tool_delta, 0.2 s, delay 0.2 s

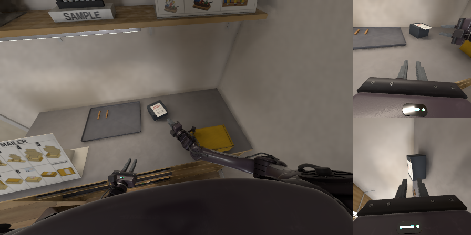R -46 655 431, -55 21 81, 12 98 -17, 26. L -242 666 177, 10 38 92, 99 0 -11, 21. Base. Head -9 54. Camera 1551, 0 81 58, 100 0 0

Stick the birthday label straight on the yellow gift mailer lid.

R499504537510500501502 L500500501 B500500500
